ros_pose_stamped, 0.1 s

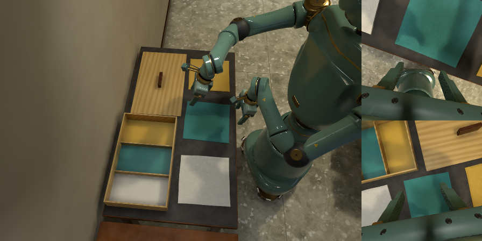R 610 -92 1021, 29 -10 -95, -32 -95 0, 74. L 408 -14 913, 20 -5 -98, -18 -98 1, 74. Base. Camera 816 563 1958, -12 -50 -86, -97 23 0
right_pose: {position: {x: 0.6096, y: -0.0920, z: 1.0210}, orientation: {x: 0.974, y: -0.162, z: 0.154, w: 0.026}}
right_gripper: {position: 0.0740}
left_pose: {position: {x: 0.4081, y: -0.0136, z: 0.9134}, orientation: {x: 0.991, y: -0.090, z: 0.102, w: 0.017}}
left_gripper: {position: 0.0738}
base: {forward: 0.0000, left: 0.0000, turn_left: 0.000}

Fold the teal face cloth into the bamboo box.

right_pose: {position: {x: 0.6094, y: -0.0915, z: 1.0214}, orientation: {x: 0.974, y: -0.162, z: 0.154, w: 0.026}}
right_gripper: {position: 0.0670}
left_pose: {position: {x: 0.4291, y: -0.0250, z: 0.9037}, orientation: {x: 0.982, y: -0.121, z: 0.142, w: 0.020}}
left_gripper: {position: 0.0668}
